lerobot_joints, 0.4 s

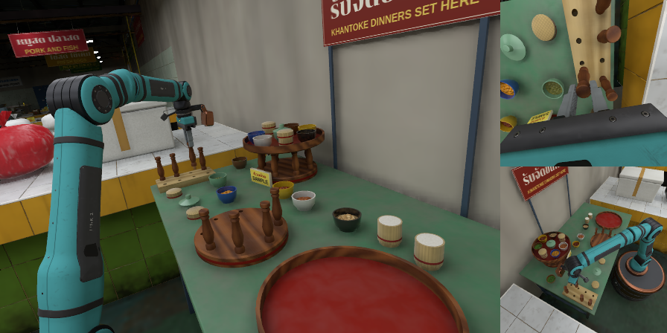R joints -49 20 78 0 82 49, 587 606 181, 0 0 -100, 0 100 0, 25. Base. Camera 233 -664 465, 42 85 -31, 87 -48 -13
{"j1.pos": -49.0, "j2.pos": 20.3, "j3.pos": 77.8, "j4.pos": 0.1, "j5.pos": 81.7, "j6.pos": 48.8, "grip.pos": 22, "forward.pos": 0.0, "left.pos": 0.0, "turn_left.pos": 0.0}

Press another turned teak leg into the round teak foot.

{"j1.pos": -41.3, "j2.pos": 11.6, "j3.pos": 89.3, "j4.pos": -0.1, "j5.pos": 79.0, "j6.pos": 41.2, "grip.pos": 0, "forward.pos": 0.0, "left.pos": -0.1, "turn_left.pos": 0.0}
